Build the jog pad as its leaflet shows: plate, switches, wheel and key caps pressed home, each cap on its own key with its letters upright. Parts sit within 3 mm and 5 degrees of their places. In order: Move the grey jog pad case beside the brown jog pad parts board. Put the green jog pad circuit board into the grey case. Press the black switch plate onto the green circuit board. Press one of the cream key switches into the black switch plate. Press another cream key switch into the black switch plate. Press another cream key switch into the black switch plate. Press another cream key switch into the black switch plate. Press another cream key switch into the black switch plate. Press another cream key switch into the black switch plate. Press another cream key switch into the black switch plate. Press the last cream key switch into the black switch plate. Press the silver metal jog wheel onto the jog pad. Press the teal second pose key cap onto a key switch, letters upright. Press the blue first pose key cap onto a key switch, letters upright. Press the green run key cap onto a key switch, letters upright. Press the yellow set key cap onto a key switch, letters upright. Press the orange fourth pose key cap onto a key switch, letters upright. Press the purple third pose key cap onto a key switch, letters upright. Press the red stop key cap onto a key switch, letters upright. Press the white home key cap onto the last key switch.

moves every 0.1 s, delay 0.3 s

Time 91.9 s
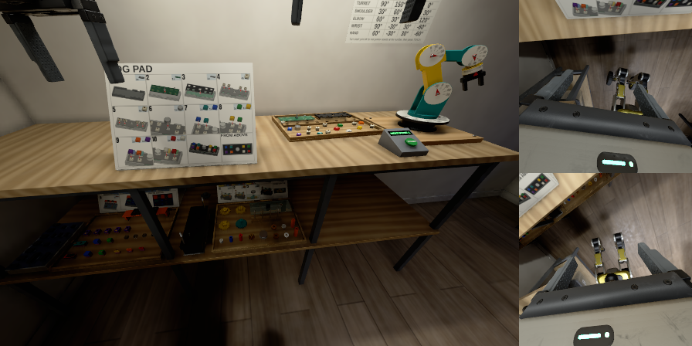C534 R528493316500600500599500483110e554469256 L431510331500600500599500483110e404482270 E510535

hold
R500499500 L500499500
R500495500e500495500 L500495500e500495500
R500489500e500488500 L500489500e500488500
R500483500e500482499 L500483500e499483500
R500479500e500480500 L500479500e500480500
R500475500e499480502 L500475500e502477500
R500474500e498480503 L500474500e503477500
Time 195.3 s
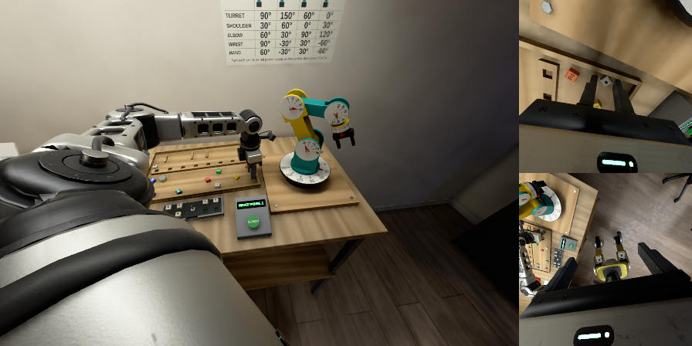C543 R573490288500600500571500430110e560466224 L495617373500600500531500405028e434548337 E545543

hold
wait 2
L500493500
L500485499
L497476495500498500500
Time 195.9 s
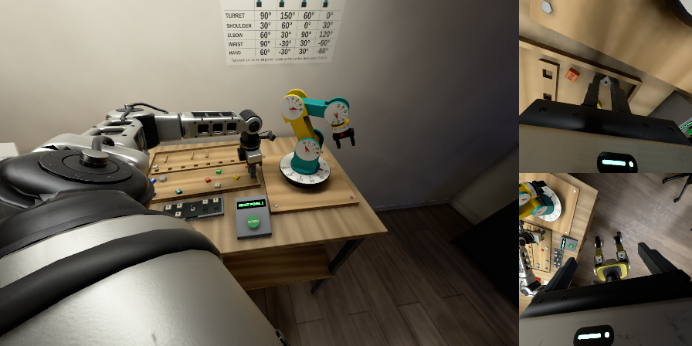C543 R573490288500600500571500430110e560466224 L495617373500600500531500405021e434548337 E545543

L493473489500495500500
L485480478500490500500
L477490466499484500500
L470497455499479500500
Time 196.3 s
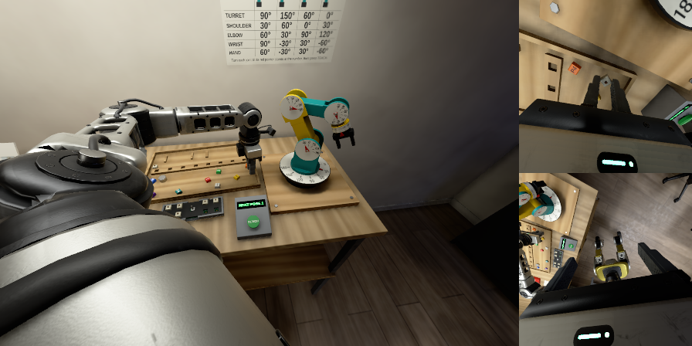C543 R573490288500600500571500430110e560466224 L493608371500600500534500406021e430545336 E545543

L465499447499476500500
L464501444500475500500
L465501446500476500497
L471500455499479500500
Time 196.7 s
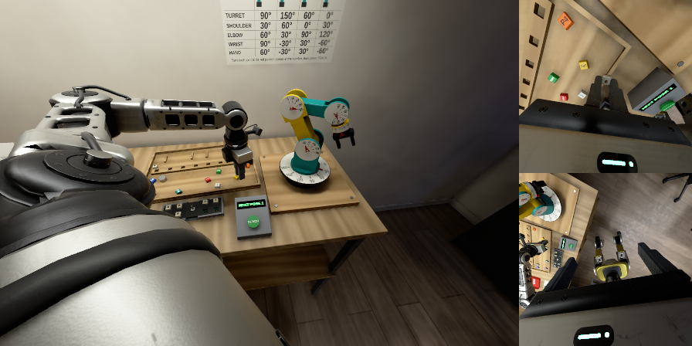C543 R573490288500600500571500430110e560466224 L482605353500600500559500419015e416534328 E545543

L478500466499484500500
L486501479499490500500
L493503490499495500500e495497493
L498510497
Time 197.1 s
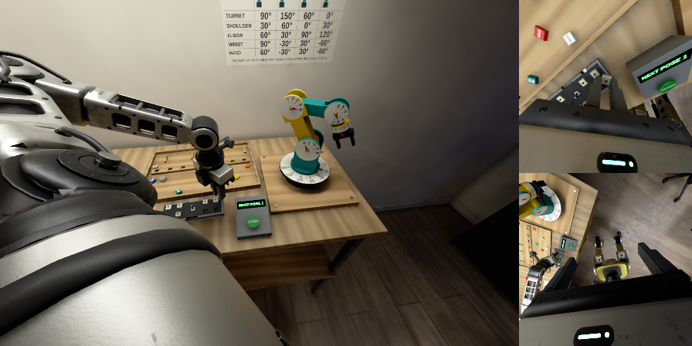C543 R573490288500600500571500430110e560466224 L469605334500600501581501441015e407519317 E545543

L500517499
L500517500
L500513500
L500507500
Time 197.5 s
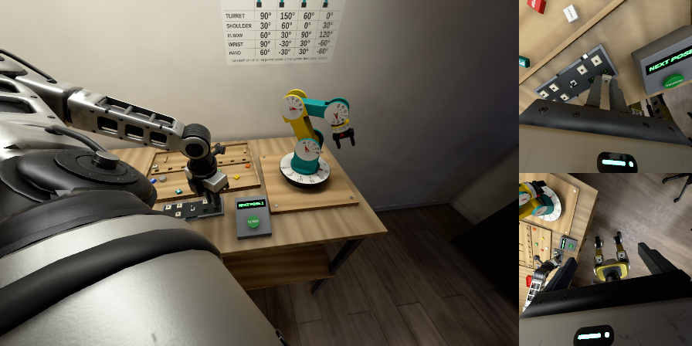C543 R573490288500600500571500430110e560466224 L468608332500600500583500445015e406519315 E545543

hold
hold
hold
L500500500500491500493
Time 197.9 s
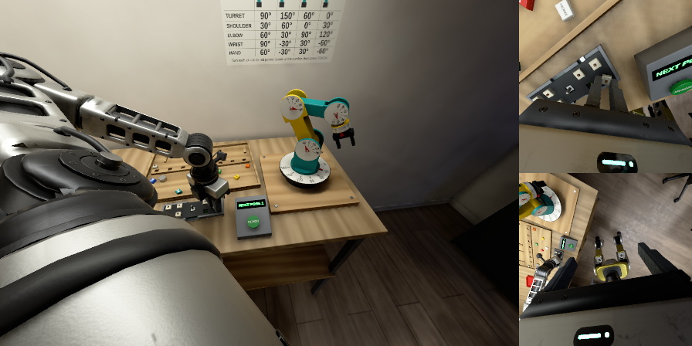C543 R573490288500600500571500430110e560466224 L468613332500600500583500445015e407521318 E545543

L500500500500482500500
L501500499500475500500
L501500499500471500500
L501500499500470500500
L501500500500470500500
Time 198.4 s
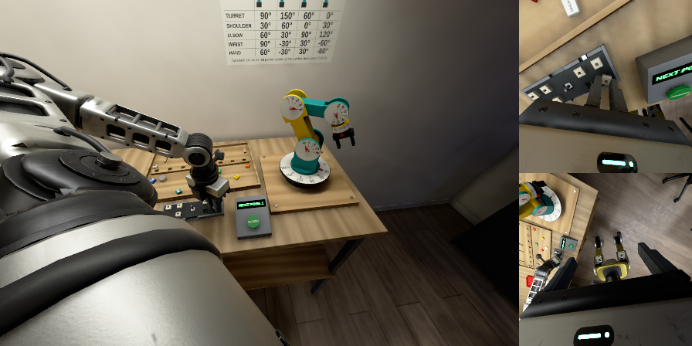C543 R573490288500600500571500430110e560466224 L468613332500600500590500456015e407521318 E545543

L501499500500473500500
L501499500500478500500
L501500499501487500500
hold
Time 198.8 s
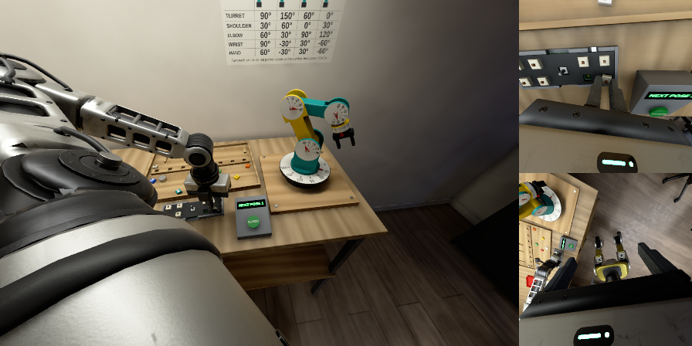C543 R573490288500600500571500430110e560466224 L468613331500600500600500502014e407522318 E545543

hold
hold
L499502500
L499503500
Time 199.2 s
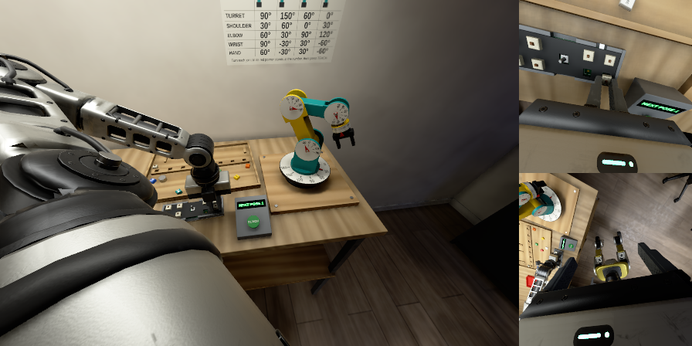C543 R573490288500600500571500430110e560466224 L468613331500600500598500518014e407522318 E545543

L499504500
L500504500
L500504500
L500505500
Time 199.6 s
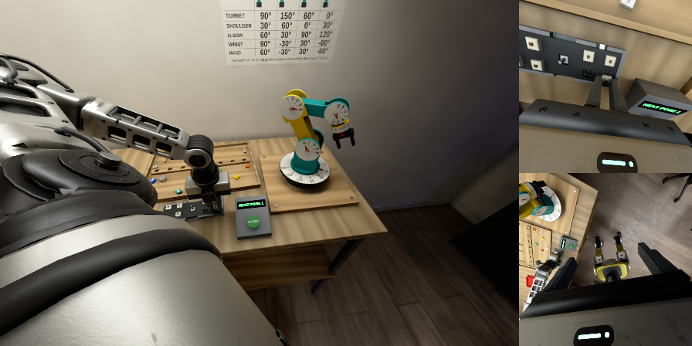C543 R573490288500600500571500430110e560466224 L468614331500600501598500518014e407522318 E545543

L500507500
L500507500
L500509500
L500510500
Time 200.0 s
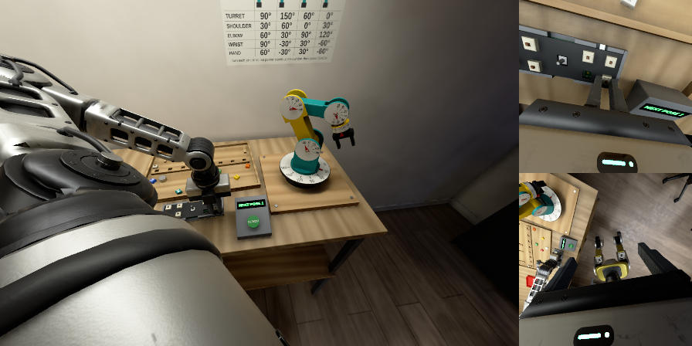C543 R573490288500600500571500430110e560466224 L468615331500600501598500518014e408523319 E545543

L500511500
L500509500
L500504500
L500499500
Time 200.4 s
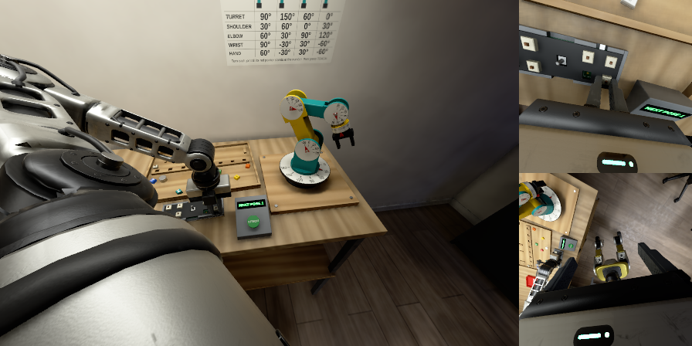C542 R573490288500600500571500430110e560466224 L468616331500600501598500518015e408523320 E545543

L500498500
hold
hold
L500500500
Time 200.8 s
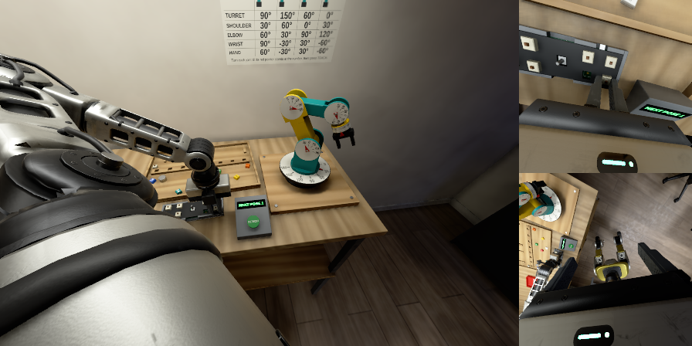C543 R573490287500600500571500430110e560466223 L468615331500600500598500518014e408523319 E545543

hold
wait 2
L500500500500500500510
L500500500500500500507
hold
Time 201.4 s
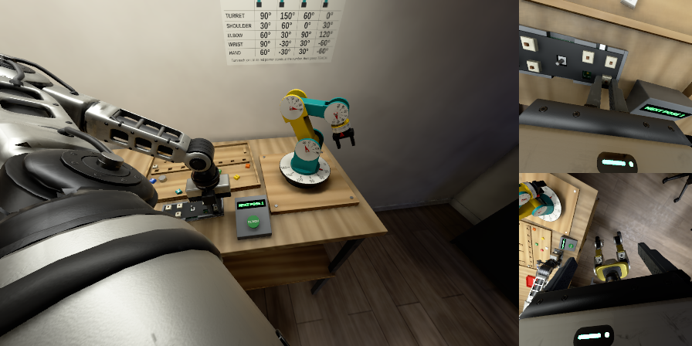C543 R573490288500600500571500430110e560466224 L468616331500600501598500518014e408523319 E545543

hold
L500497500
L500491500
L499484501
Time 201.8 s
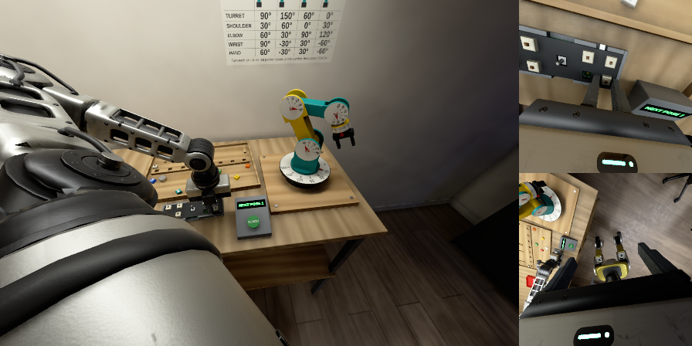C543 R573490288500600500571500430110e560466224 L468616331500600501598500518021e408523319 E545543

L495478503
L489478508
L479486516
L469495524
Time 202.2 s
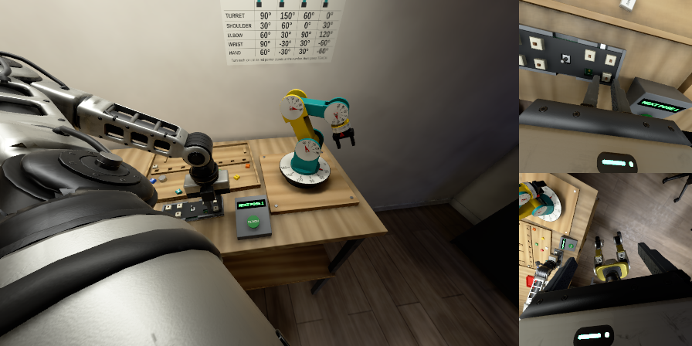C543 R573490288500600500571500430110e560466224 L467609332500600501598500518021e406519316 E545543

L460499531
L453500535e495490485
L450500537e495496488
L450500538500500500500e496500493
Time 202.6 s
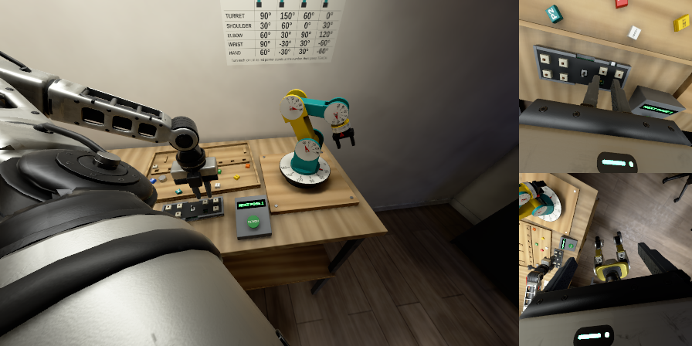C543 R573490288500600500571500430110e560466224 L455606341500600500598500518021e403512309 E545543

L450500538e498502498
L450500538500500500500e500507504
L450500538e501511508
L449500538e502514511
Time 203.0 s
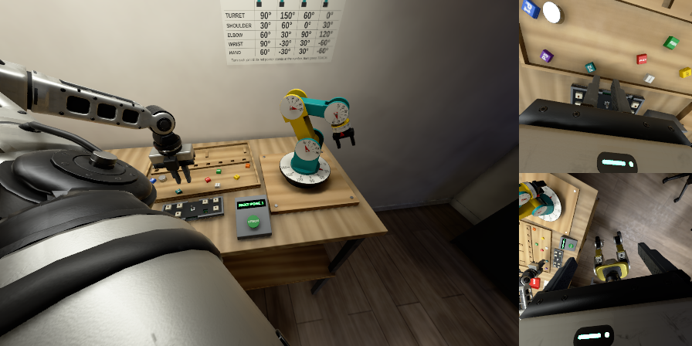C543 R573490288500600500571500430110e560466224 L436605355500600500598500519021e402511305 E545543

L450501538
L452501536500499501500
L458502532
L466504525
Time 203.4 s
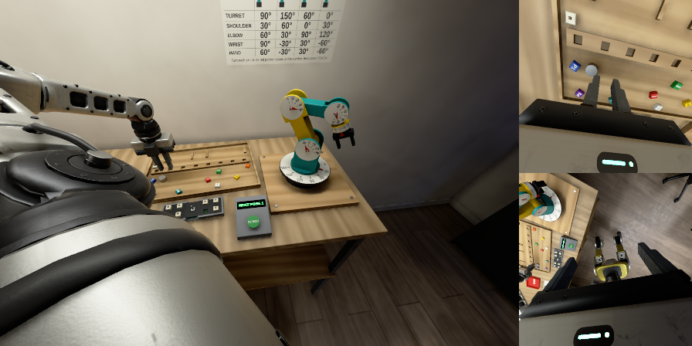C543 R573490288500600500571500430110e560466224 L415606371501600500598499519021e402515308 E545543

L477507517
L487507510
L495505505
hold
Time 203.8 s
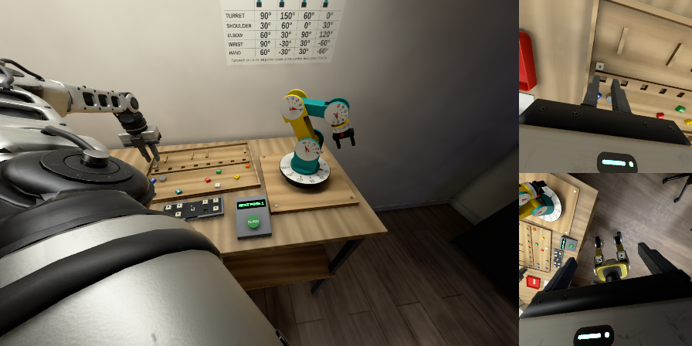C543 R573490288500600500571500430110e560466223 L399607383501600499598500520021e406524316 E545543

L500500500
hold
L500501500
L500506500
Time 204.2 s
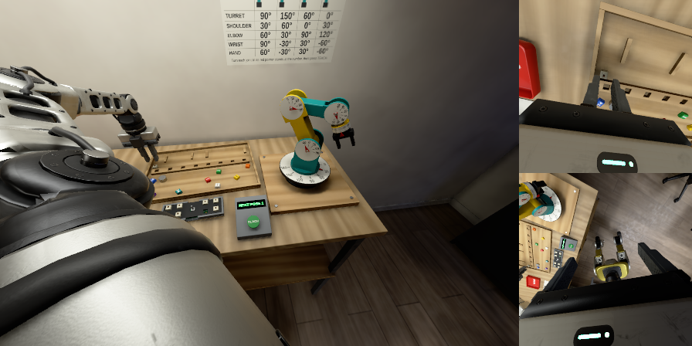C543 R573490288500600500571500430110e560466224 L397609385500600500598500519021e408527319 E545543

L499511500
L499513500
L500513500
L501511499
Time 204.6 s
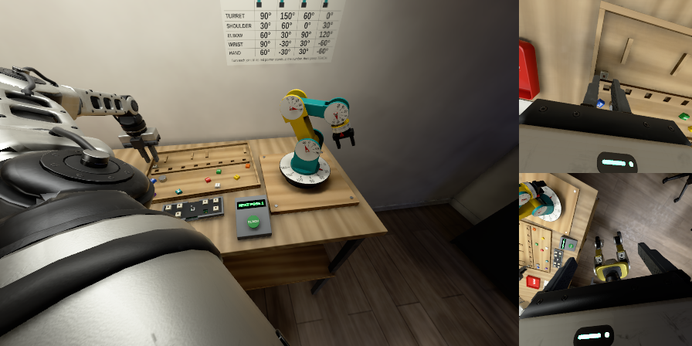C543 R573490288500600500571500430110e560466224 L396611385500600500598500520021e408527320 E545543

L500508499
L500506500
L500505500
L500503500
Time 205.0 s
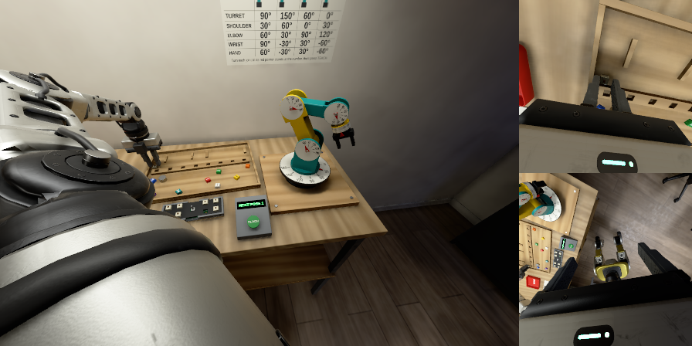C543 R573490288500600500571500430110e560466224 L396615385500600500598500520021e409529321 E545543

hold
hold
L500501500501500500487
hold
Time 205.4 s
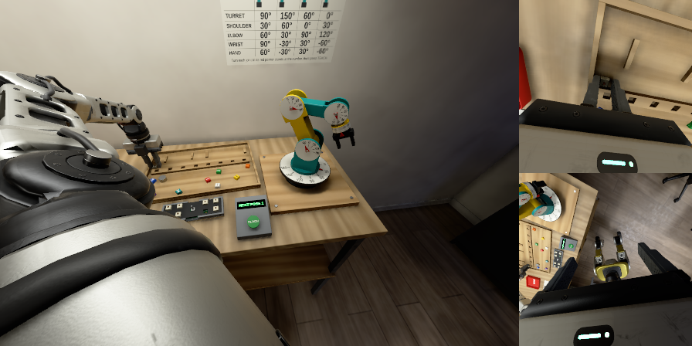C543 R573490288500600500571500430110e560466224 L396617385500600500598500520021e410529322 E545543

hold
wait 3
L500493500
L501485500
L504476497
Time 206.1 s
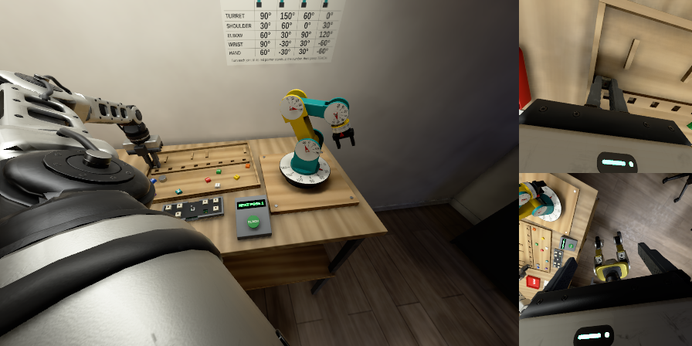C543 R573490288500600500571500430110e560466224 L396617385500600501598500520014e409529321 E545543

L510473491
L521480482
L532491472
L542497464
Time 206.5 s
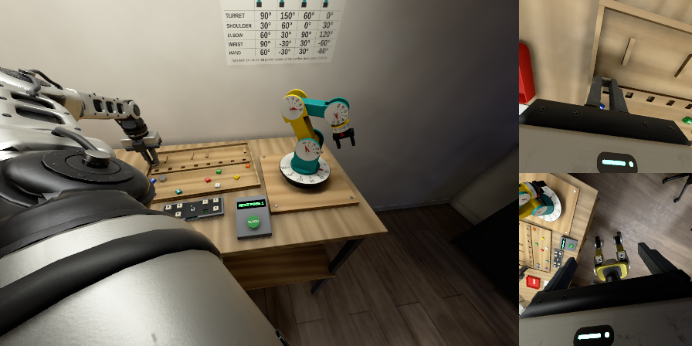C543 R573490288500600500571500430110e560466223 L397611384500600501598500520014e408526319 E545543

L548499458e491480477
L552500455
L553500455
L552501456
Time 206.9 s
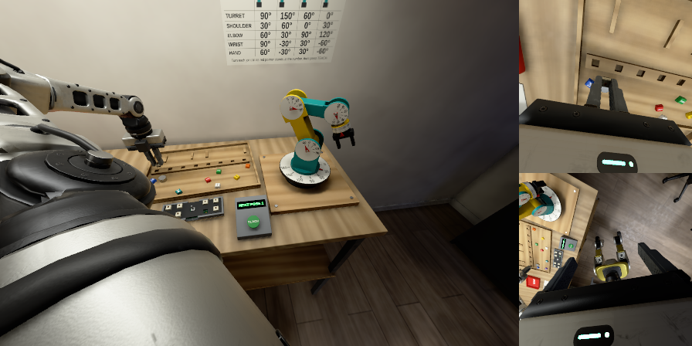C543 R573490288500600500571500430110e560466224 L412606371499600501598501520014e402514307 E545543

L552501456
L552501455
L551500456e502502505
L545501462e502508509
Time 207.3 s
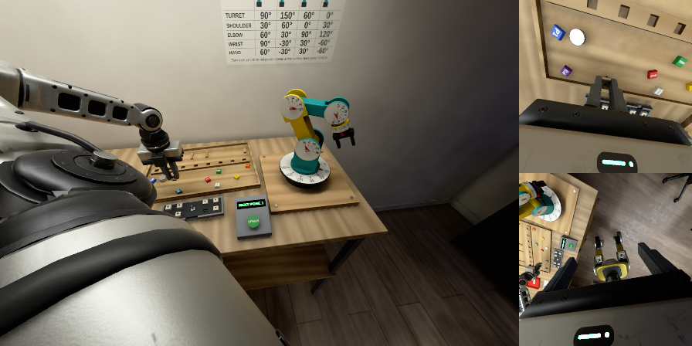C543 R573490288500600500571500430110e560466224 L434605353499600501598500520014e402508303 E545543

L537502469e503511512
L524509479
L514515488
L506517495
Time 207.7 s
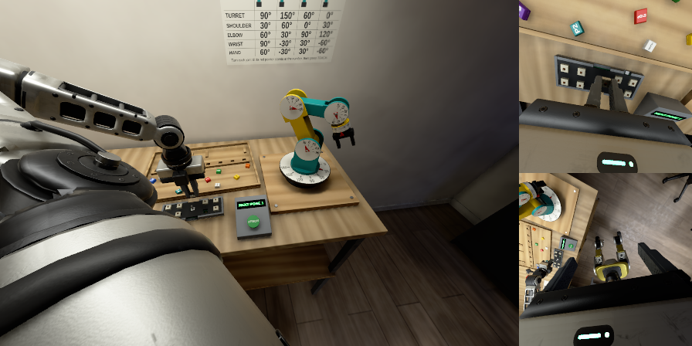C543 R573490287500600500571500430110e560466224 L454606335500600501598500519014e403510307 E545543

L502513498
L499507500
hold
L500500500
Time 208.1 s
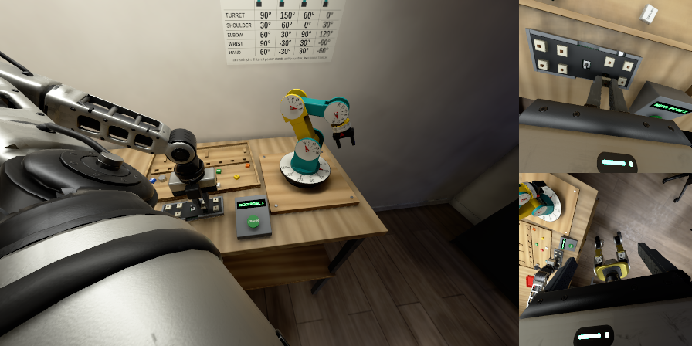C543 R573490288500600500571500430110e560466224 L460611331500600501598500520014e405514312 E545543

hold
hold
L500502500
L500504501
L500504501
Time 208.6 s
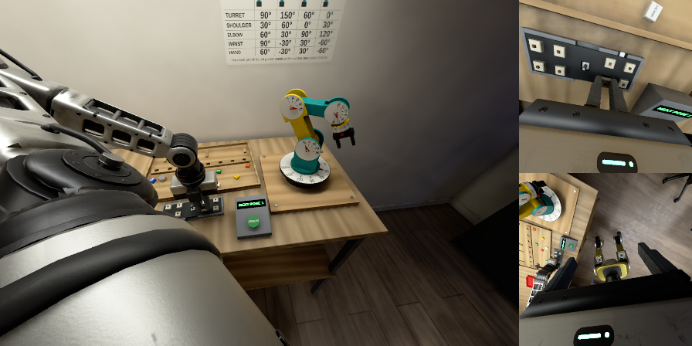C543 R573490288500600500571500430110e560466224 L459612331500600501598500520014e405514312 E545543

L500504500
L500505499
L500505500
L500506500
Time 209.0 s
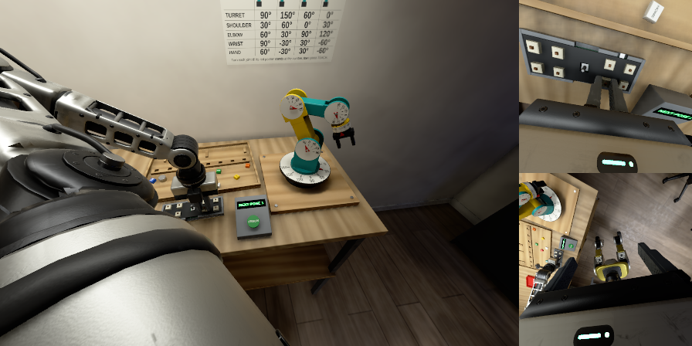C543 R573490288500600500571500430110e560466224 L460614331500600501598500520014e405515312 E545543

L500507500
L500509500
L500511500
hold
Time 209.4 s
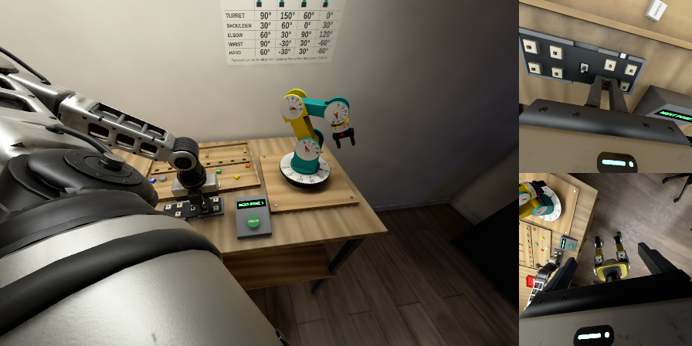C543 R573490288500600500571500430110e560466224 L460615331500600501598500519015e405516314 E545543

hold
L500503500
L500498500
L500497500
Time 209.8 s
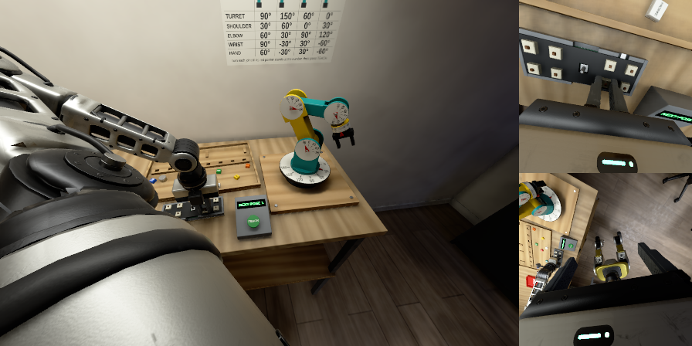C542 R573490288500600500571500430110e560466224 L459616331500600501598500519015e405516314 E545543

hold
L500497500500501500500
hold
hold
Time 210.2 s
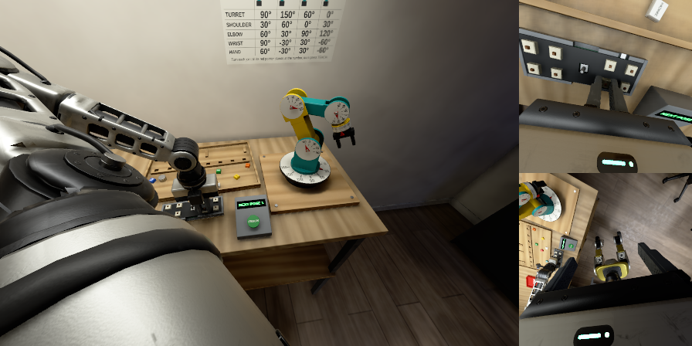C543 R573489287500600500571500430110e560466224 L460615330500600500598500520014e405516313 E545543

L500500500
hold
hold
hold
L500499500500500500510
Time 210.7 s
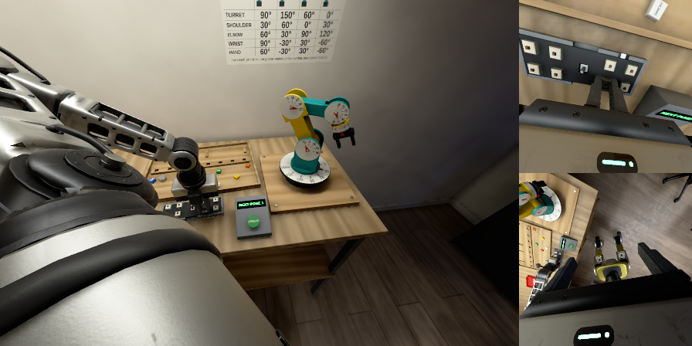C543 R573490288500600500571500430110e560466224 L460615330500600500598500519014e405516313 E545543

L500499500500500500507
L500499499
L500495500
L500488501
